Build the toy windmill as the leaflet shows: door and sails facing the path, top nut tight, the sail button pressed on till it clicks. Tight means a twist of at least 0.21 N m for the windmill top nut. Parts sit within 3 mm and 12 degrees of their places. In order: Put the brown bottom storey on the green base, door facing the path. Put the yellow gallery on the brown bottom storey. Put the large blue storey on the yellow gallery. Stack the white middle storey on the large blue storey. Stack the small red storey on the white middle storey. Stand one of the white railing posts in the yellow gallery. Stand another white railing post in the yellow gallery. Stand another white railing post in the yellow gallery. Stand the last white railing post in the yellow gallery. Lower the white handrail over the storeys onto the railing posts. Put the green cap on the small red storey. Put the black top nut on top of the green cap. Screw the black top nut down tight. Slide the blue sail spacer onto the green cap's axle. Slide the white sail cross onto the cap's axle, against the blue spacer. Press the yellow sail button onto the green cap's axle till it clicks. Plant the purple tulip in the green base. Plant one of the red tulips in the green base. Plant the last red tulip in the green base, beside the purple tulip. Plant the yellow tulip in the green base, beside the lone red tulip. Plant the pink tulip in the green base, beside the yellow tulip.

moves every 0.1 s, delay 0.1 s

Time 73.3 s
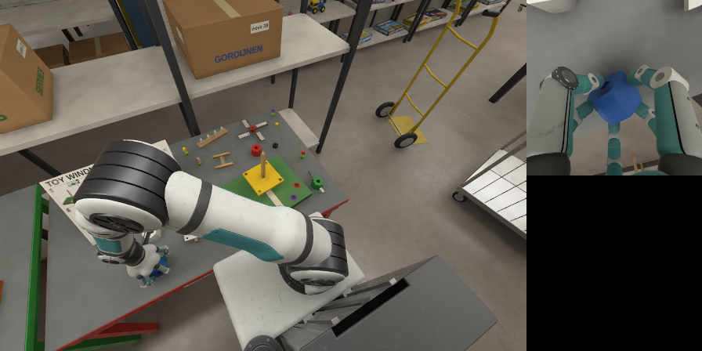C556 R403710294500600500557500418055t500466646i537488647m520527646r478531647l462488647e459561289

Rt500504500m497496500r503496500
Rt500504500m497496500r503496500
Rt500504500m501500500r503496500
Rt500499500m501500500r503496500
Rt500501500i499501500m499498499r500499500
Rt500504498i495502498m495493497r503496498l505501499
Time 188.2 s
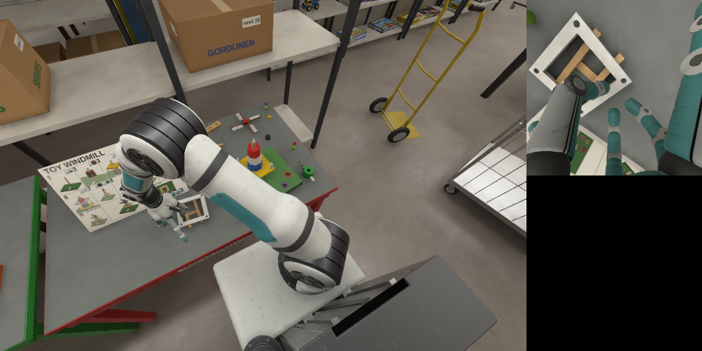C556 R413706340514599504405514473031t500476647i613464629m514519647r486519647l391465633e463563312

R502514500
R501511500
R502506500
hold
R501499499
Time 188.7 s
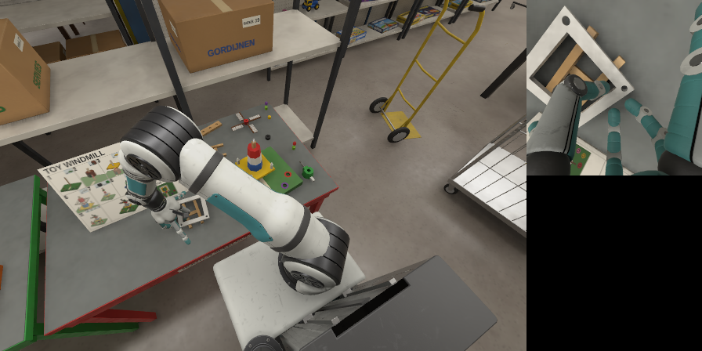C556 R413712340514599504405514474031t500476647i613464629m514519647r486519647l391465633e460568313

hold
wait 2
R501501499500499501500
R501503498
R501506498
R500506499
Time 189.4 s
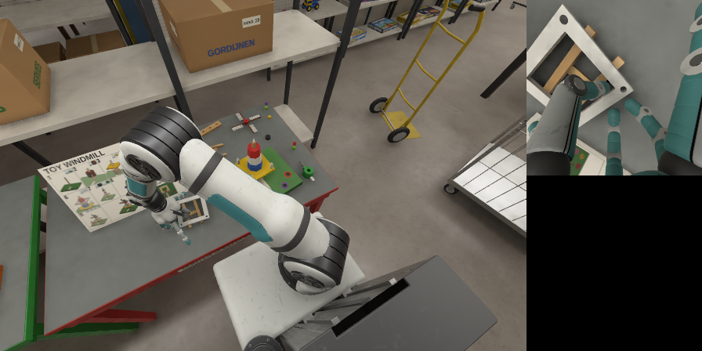C556 R413713339513599504405514473031t500476647i613464629m514519647r486519647l391465633e460568313

hold
R501500500
Rt500502500m498499500r502498500
Rt500505500m497496500r504495500
Rt500505500m497496500
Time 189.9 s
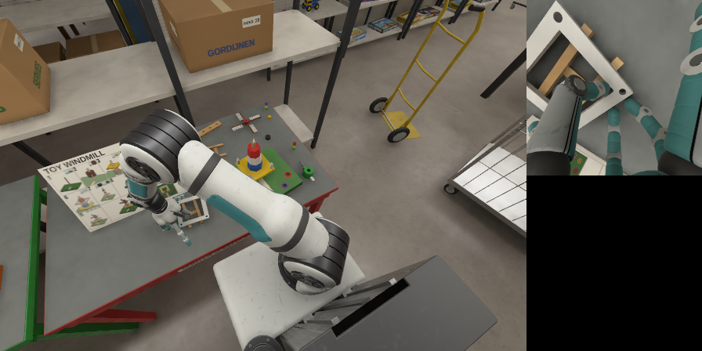C556 R413715339513599504405514473029t500478647i613464629m513518647r487518647l391465633e459570313

R501499499t500505500m497495500r504495499
Rt500505500m497495500r504495499
Rt500501500m497495500r501499500
Rt500500499m498497499r500499499
Rt500505497i499500501m498497497r502496497l497499497
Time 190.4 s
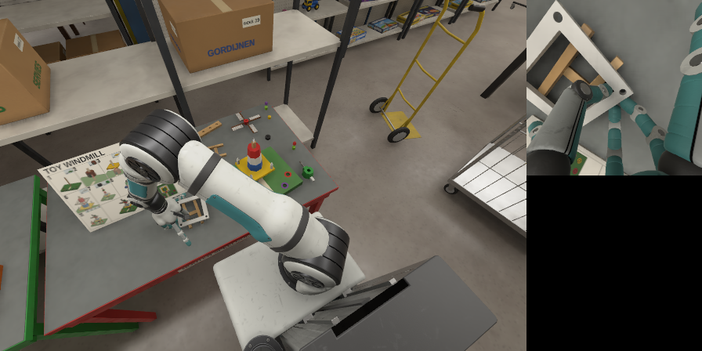C556 R413715339513599504405514473018t500482648i613464629m510513648r490514648l391465633e459570313

Rt500510495i495501504m497496496r504493496l499499499
Rt500512494i494502505m496494496r505492496l503501502
Rt500511495i494502505r504492496l505501504
R501498500t500510495i494502505l505502504
R502492500i494502505m497493496l503501502
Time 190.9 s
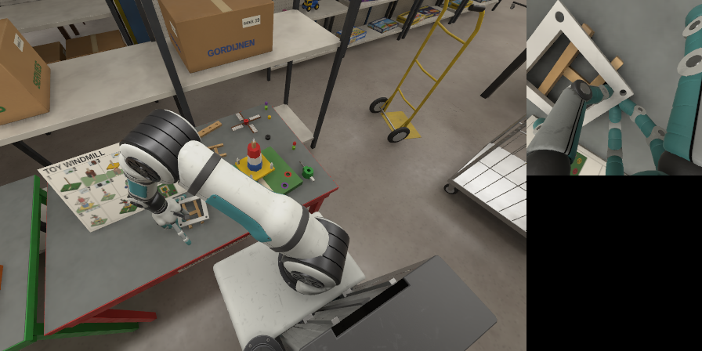C556 R413715339513599504405514473016t500483647i607465634m508513646r492513646l397466638e459570313

R502484500i494502504r502492496l502501501
R502473499500499500500i494502504
R504463500500498500500i494502504m498493497
R515453507500495499500i493502504m499493497r502493497l497499498
R527448514501493498500i493502504m497496498r503496498
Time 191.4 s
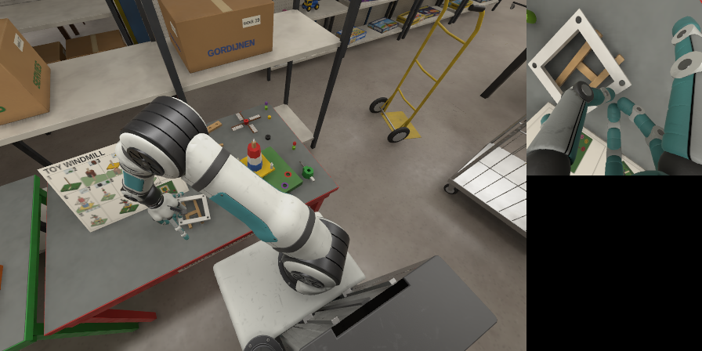C556 R414702340513599504405514471005t500490643i598468641m507508644r493508644l404469643e464562311

R536447519501493498500t500501500i494502503r503499499
R500501499500500500500t500495505i519494486m500504503r500504503l484495487
Rt500497505m499502503r501502503
Rt500500503m498500502r502500502
Rt500504500i506498495m497497500r503497500
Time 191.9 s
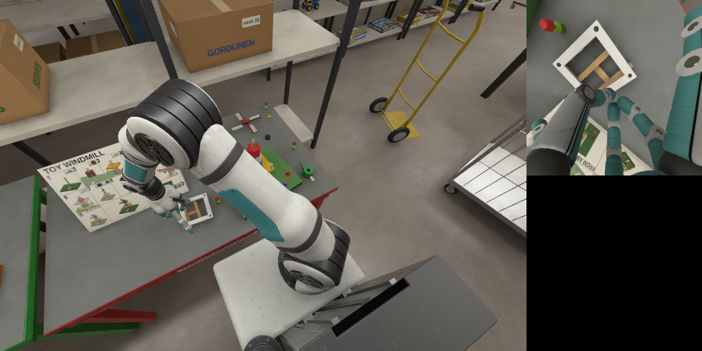C556 R419694342514599506407515467007t500489647i609464632m507509647r493509647l393466634e471555310

Rt500506500m496496500r504496500
Rt500502500m496496502r504496502
R500505496500501500500t500494500m501504499r499504499
R499511493499502501500t500489500m503507498r497507498
R499510492499502501500t500488500m507512500r493512500
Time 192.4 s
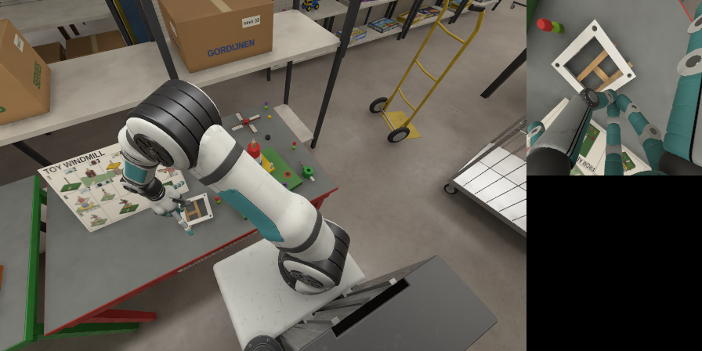C556 R418695341514599505407515467004t500490647i613463629m507507648r493508648l391465632e470555310

R500506494500502501500t500489500m507510499r494510499
R500505496500502500500
R501508498m502503499r498503499
R501507499
hold
